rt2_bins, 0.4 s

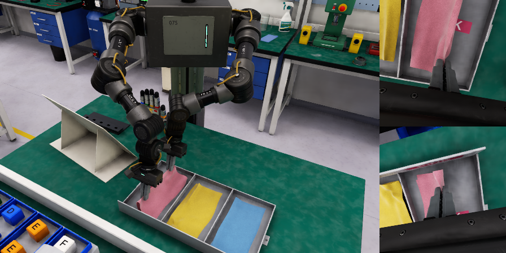R 636 -167 70, 23 -13 -96, -49 -87 0, 2. L 483 -78 70, 23 -13 -96, -49 -87 0, 3. Base. Camera 1361 -21 924, -81 2 -59, 2 100 1

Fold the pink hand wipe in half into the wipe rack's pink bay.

0 122 117 116 128 128 128 251 121 116 117 128 128 128 243 128 128 128
